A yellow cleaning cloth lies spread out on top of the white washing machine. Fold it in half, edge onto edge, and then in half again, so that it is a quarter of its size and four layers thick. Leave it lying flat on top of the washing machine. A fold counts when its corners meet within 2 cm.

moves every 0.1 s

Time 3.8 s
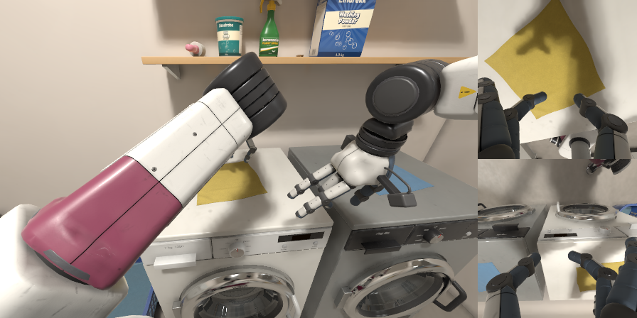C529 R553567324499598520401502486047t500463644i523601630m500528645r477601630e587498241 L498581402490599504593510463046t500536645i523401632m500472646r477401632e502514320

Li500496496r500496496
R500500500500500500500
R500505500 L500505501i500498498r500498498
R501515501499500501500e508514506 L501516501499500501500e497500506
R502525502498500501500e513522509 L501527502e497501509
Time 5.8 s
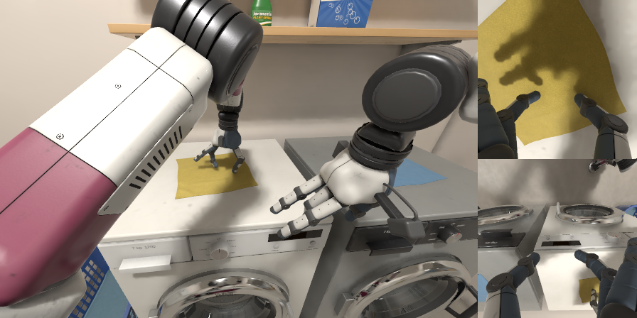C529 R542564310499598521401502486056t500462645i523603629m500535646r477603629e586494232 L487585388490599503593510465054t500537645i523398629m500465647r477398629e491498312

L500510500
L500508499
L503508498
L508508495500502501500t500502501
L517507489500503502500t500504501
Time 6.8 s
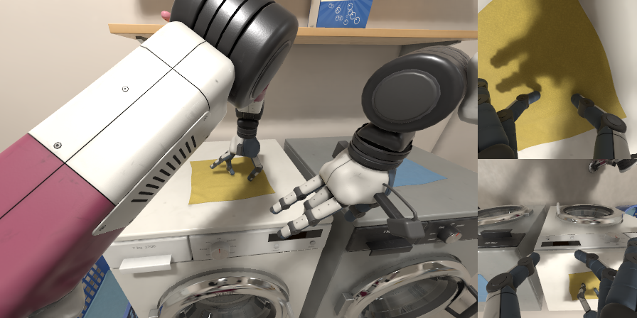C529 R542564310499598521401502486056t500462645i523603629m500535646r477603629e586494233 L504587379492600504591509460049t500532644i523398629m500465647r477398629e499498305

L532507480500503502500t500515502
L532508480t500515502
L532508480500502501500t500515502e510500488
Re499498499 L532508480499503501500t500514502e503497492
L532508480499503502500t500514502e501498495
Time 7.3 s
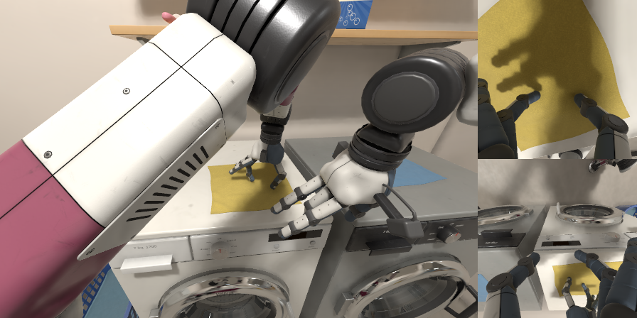C529 R543565311499598521401502486056t500462645i523603629m500535646r477603629e586495233 L520587370492600505590509456055t500538645i523398629m500465647r477398629e504497298

L532509480500503502500e502499496
L528509484500503502500e503500495
L519509487500503502500e505502495
Re504506502 L510509492t500511501e505504498
Re511516506 L505509497
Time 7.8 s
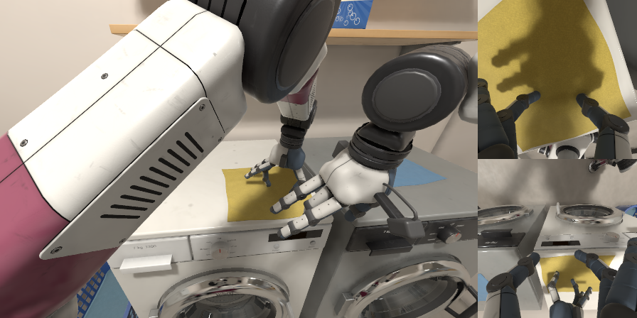C529 R542564310499598521401502486056t500462645i523603629m500535646r477603629e587496233 L531586363493600505588509452058t500540645i523398629m500465647r477398629e503495296

Re514522507 Lt500508500
Re515526508 Lt500507501
R497501505e507520509 L501504499t500507501
R492504511 L501496499t500506501
R486508518501500500500 L498489504502495501500
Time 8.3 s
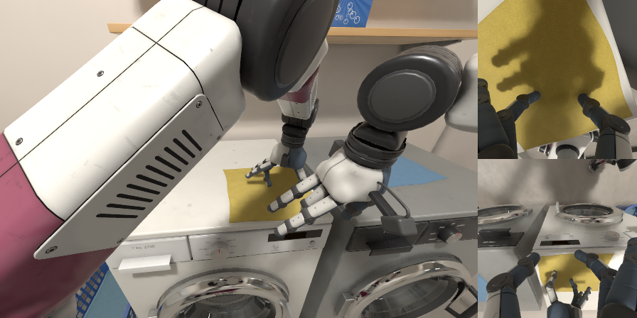C529 R540564312499598521401502486056t500462645i523603629m500535646r477603629e590505237 L531585362492600504587509452062t500544646i523398629m500465647r477398629e503494295

R481511524 L494481511504488499500t500498500
R478512526 L489480521504484497500t500494499
R479514528501500501500 L484485533504483496500t500493499
R480516529502500501500 L480492540504483496500t500494499
R481516529 L480496541504483496500
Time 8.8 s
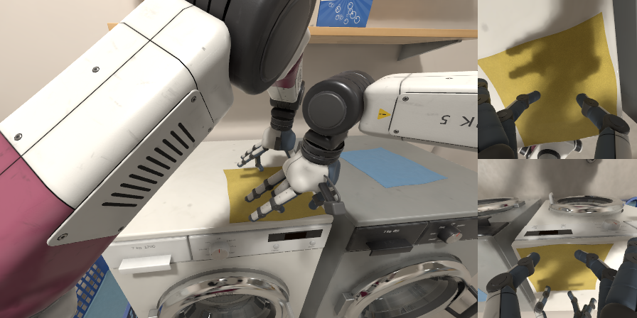C529 R530571326498597522401501486056t500462645i523603629m500535646r477603629e579510249 L525577375495599509597507478057t500540645i523398629m500465647r477398629e499493300

R482516529502501500500 L480499541504483496500
R485517529 L479503542504483496500
R489517525 L483508535505484496500e497516518
R493514519502500500500 L488510525505484496500e500512511
R497508511 L494507513504488498500
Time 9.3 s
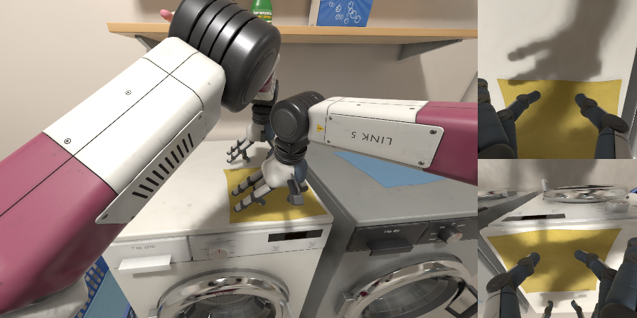C529 R523579339498597524401501487056t500462645i523603629m500535646r477603629e566518258 L516578394499599516600499509055t500538645i523398629m500465647r477398629e495500310

hold
L500502501
L500501499500500500500
hold
hold
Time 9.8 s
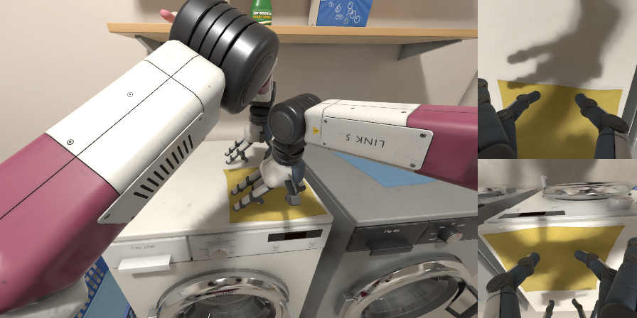C529 R522579340498597525401502487056t500462645i523603629m500535646r477603629e566518258 L515579395499598517599499514055t500538645i523398629m500465647r477398629e495501311

R500501500
R500501500 L501502500
hold
hold
R500501500
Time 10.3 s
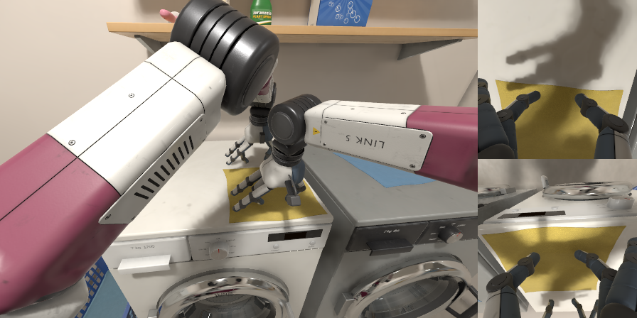C529 R522579340498597525401502487056t500462645i523603629m500535646r477603629e566518258 L515580395499598517599499514055t500538645i523398629m500465647r477398629e495501311

L500500499
R501504498500500501500 L501503498
R505512493500499501500 L504511494
R508518489500499501500 L506518491500500501500
R505518492 L504517494
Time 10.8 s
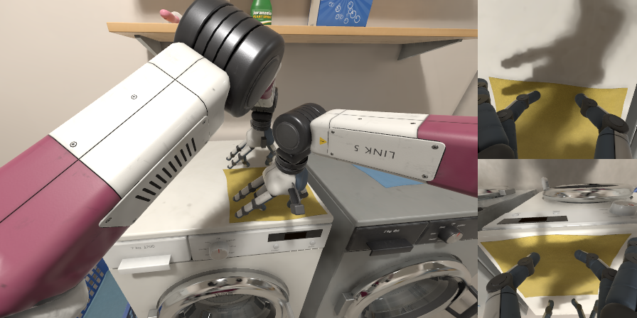C529 R524584338497597526401501486056t500462645i523603629m500535646r477603629e570519257 L516583393498598517599499514055t500538645i523398629m500465647r477398629e497502310

R502514497500500501500 L502513498
R499509500 L500509500
R500506500 L500507500
hold
Rt500501500 Lm500499501
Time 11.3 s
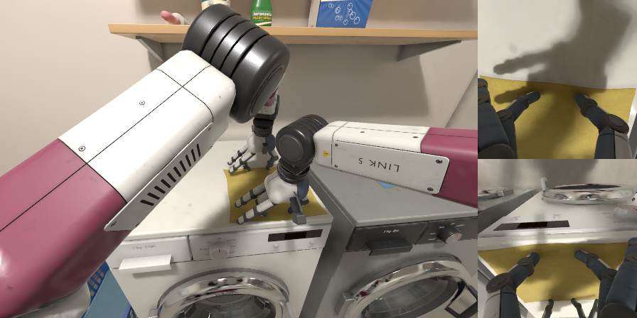C529 R525587338497596526401500486056t500462645i523603629m500535646r477603629e571521258 L517587393498598518599500514055t500538645i523398629m500465646r477398629e498504310

hold
R500506500m500501501 Lt500499500
Rm500500501 Lm500500501
R499504500t500504500i500498502m500494500r500498502 L498504500t500496500i500502502m500506500r500502502
R498503499t500506499i500494505m500491499r500494505 L497502500t500494499i500506505m500508499r500506505
R497503499 L497502500m500508499
R496503500t500507499i500494505m500493499r500494505 L497502500t500493499i500506505m500507499r500506505
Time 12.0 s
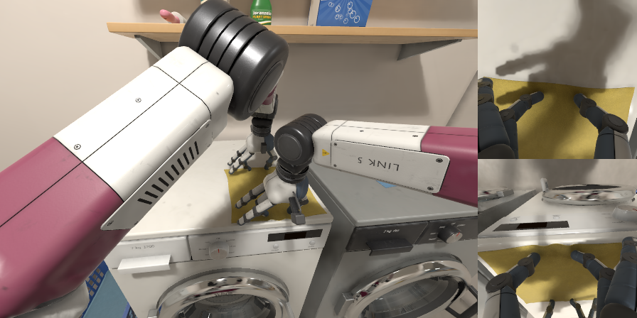C529 R524587337497597526401500486047t500463644i523598633m500528645r477598633e571521257 L516587392498598517599499514046t500535644i523402633m500472645r477402633e498503310

R495503500t500508500i500494505m500495500r500494505 L496502500t500493500i500506505m500505500r500506505
R495503500t500508500i500494505m500496500r500494505 L496502500i500507505m500505500r500507505
R496503499t500508500i500494504m500496500r500494504 L496502500t500494500i500507505m500504500r500507505
R496503499t500508499i500497502m500496499r500497502 L496502500t500494500i500504503m500504500r500504503
R495503500t500508499 L496502500t500494500i500504502m500504500r500504502
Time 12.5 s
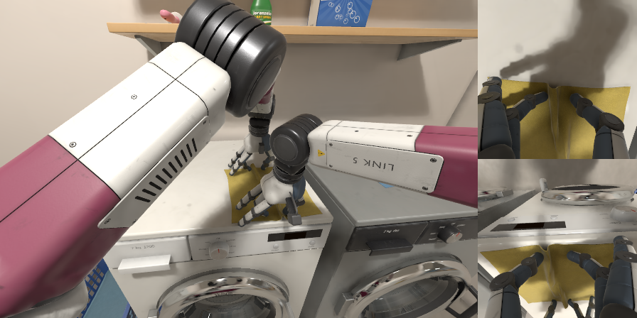C529 R522587337497597526401501486036t500469644i523591639m500522645r477591639e570520257 L514587392499598518599499514033t500529644i523410639m500478645r477410639e497501310

R495503500t500507499i500497502m500496499r500497502 L497503500t500494500i500502501m500504500r500502501
R496503500t500506500i500497502m500497500r500497502 L497503500t500494499i500500499m500504499r500500499
R496503500i500498501m500498501r500498501 L496503500i500502501m500504499r500502501
R496503500t500505500m500498500 L496503500t500495499i500504502r500504502
R496504500 L496503500t500496500i500505503m500503500r500505503
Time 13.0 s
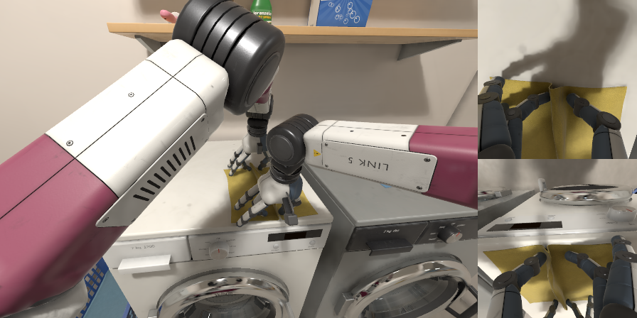C529 R521587337497597526401501487028t500474644i523588640m500519645r477588640e569520258 L513587392499598518599499514023t500523643i523415641m500483644r477414641e497501310

R496504499t500506499i500498501m500497499r500498501 L496503500t500496500i500504502r500504502
R495504499m500498500 L496503500m500502500
R495504500i500497501m500498500r500497501 L496503500t500496500m500502500
R496504500t500504500i500498501r500498501 L496503500m500503500
R496503500t500504500i500498501m500498500r500498501 L496503501t500497500
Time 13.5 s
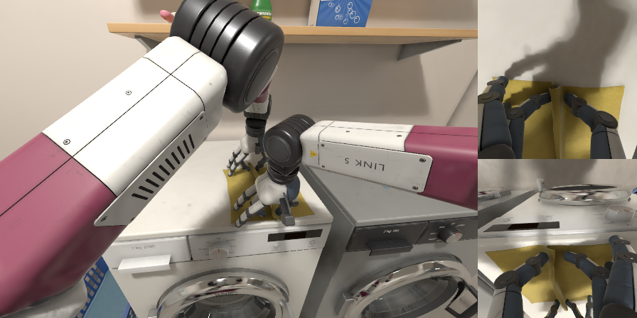C529 R519587336497596526401501487023t500476644i523585641m500517644r477585642e568520258 L511587392498598517599499514015t500520644i523418643m500486644r477417642e496500310

R495503500t500504500i500498501m500498500r500498501 L497503501t500497500m500502500
Rt500505500m500498500 Lt500497500m500502500
R498504500i500498501m500498500r500498501 Lt500497500m500502500
Rt500505500m500498500 Lt500497500m500502500
Rm500498500 Lt500497500m500502500
Rt500505499m500497499 Lt500496499m500503499
R498503500t500507498i500497501m500494498r500498501 L499502501t500494499i500502501m500507498r500503501
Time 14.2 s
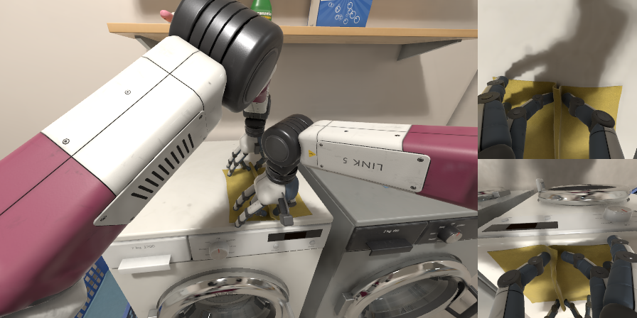C529 R519587336497596526401501486015t500480644i523583642m500513644r477583643e568520258 L511587392498598517599499514008t500516643i523418643m500490644r477417642e496500310

R498502500t500508498i500496502m500493498r500497501 L499501500t500494499i500503501r500504502
R499501500i500496502r500496502 L499500500t500495499i500503502m500506498r500504502
R500500500t500505499i500496502m500496499 L500499501t500495499i500503501m500505499r500504502
Rt500503500m500498500r500498501 Li500502501r500504502
Rt500500501m500502502 Lt500498500m500502500
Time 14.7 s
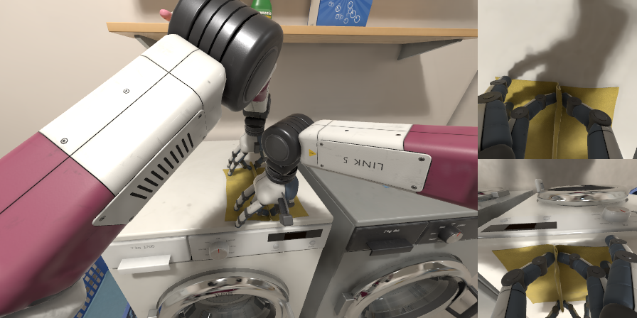C529 R518586336496597526401500486001t500487642i523581644m500506642r477579645e568520258 L511586391498598517599500514000t500512643i523422645m500494644r477420644e496500309

Ri500501499m500503502r500503498 L500501500t500499500i500498499m500499501r500499500
Ri500504498r500506497 Li500495498r500496498
Rt500501501i500506497m500501501r500507496 Li500493497r500494497
Ri500506497r500506497 Li500493497m500501500r500494497
Rm500499500r500504498 Li500495497
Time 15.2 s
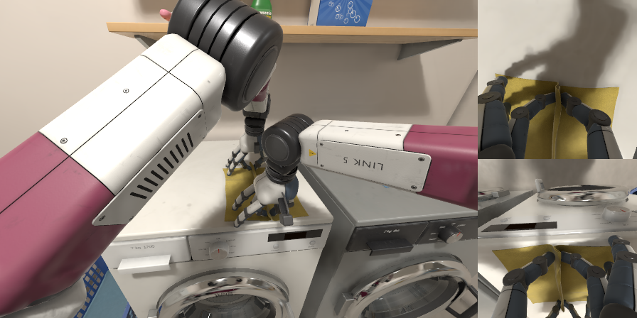C529 R518586336496597526401500486004t500487644i523585641m500509645r477585641e568520258 L511586391498598517599499514001t500512643i523415642m500493645r477415642e496500309

Rt500501500r500503499 Lr500497498
R499500500i500503499r500503499
R499499500t500499500i500507495m500502501r500507496
R499498500t500495501i500512492m500507502r500512491 Li500499499
R498498500t500494501i500512491m500508502r500511492
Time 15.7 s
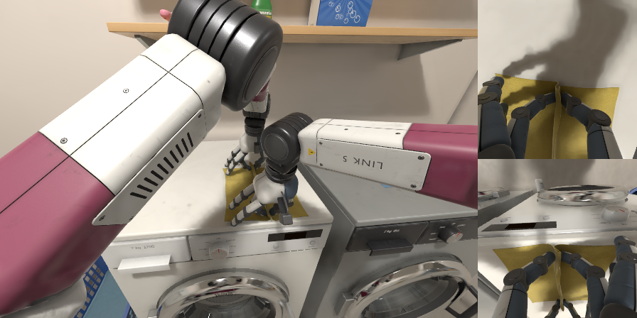C529 R518586336496597526401500486006t500487644i523593637m500510645r477593637e568520258 L511586391498598517599499514001t500512643i523413640m500493645r477413640e496500309

R498498500t500493501i500510492m500508501r500509492 Lr500499500
R497499500i500504496
R497500500t500495500i500503497m500505500
Rt500496500
R499500500i500503498
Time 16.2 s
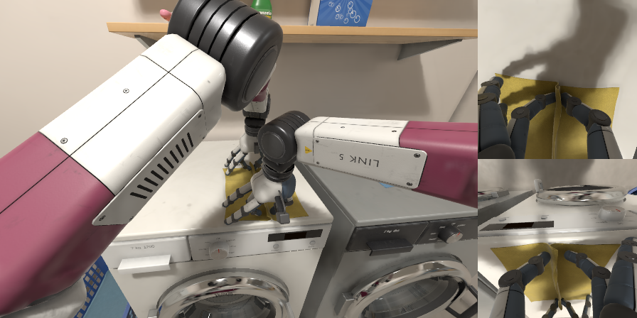C529 R517585336496597526401500486022t500479645i523600632m500519646r477602629e567519258 L511586391498598517599499514001t500512643i523412640m500493645r477411640e496500309

hold
Ri500502498
R500501500
hold
R500502500
